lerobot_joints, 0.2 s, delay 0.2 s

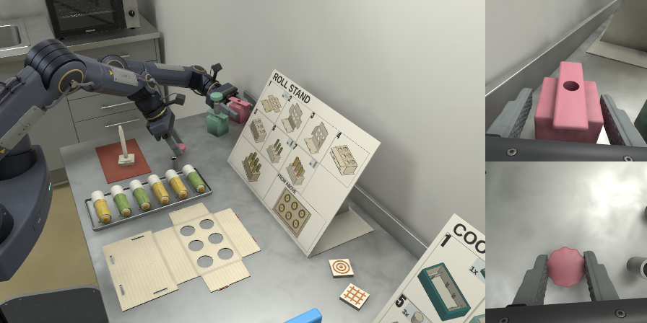R joints -36 67 9 70 -55 53 -97, 545 145 902, 40 -6 -91, -15 -99 0, 36. L joints 27 81 3 19 59 70 76, 770 308 918, 61 -75 -26, -78 -63 0, 70. Torso joints 530. Base. Camera 536 -944 1610, 15 80 -58, 98 -19 -1
{"right_j1.pos": -36.4, "right_j2.pos": 67.4, "right_j3.pos": 8.9, "right_j4.pos": 70.2, "right_j5.pos": -55.3, "right_j6.pos": 52.9, "right_j7.pos": -96.9, "right_grip.pos": 33, "left_j1.pos": 27.4, "left_j2.pos": 81.3, "left_j3.pos": 2.6, "left_j4.pos": 18.6, "left_j5.pos": 58.8, "left_j6.pos": 69.5, "left_j7.pos": 75.9, "left_grip.pos": 63, "t1.pos": 529.5, "forward.pos": 0.0, "left.pos": 0.0, "turn_left.pos": 0.0}

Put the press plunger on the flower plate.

{"right_j1.pos": -36.4, "right_j2.pos": 67.6, "right_j3.pos": 8.9, "right_j4.pos": 70.1, "right_j5.pos": -55.2, "right_j6.pos": 52.9, "right_j7.pos": -97.0, "right_grip.pos": 49, "left_j1.pos": 27.4, "left_j2.pos": 81.6, "left_j3.pos": 2.6, "left_j4.pos": 17.9, "left_j5.pos": 58.7, "left_j6.pos": 70.0, "left_j7.pos": 76.3, "left_grip.pos": 27, "t1.pos": 529.5, "forward.pos": 0.0, "left.pos": 0.1, "turn_left.pos": 0.0}
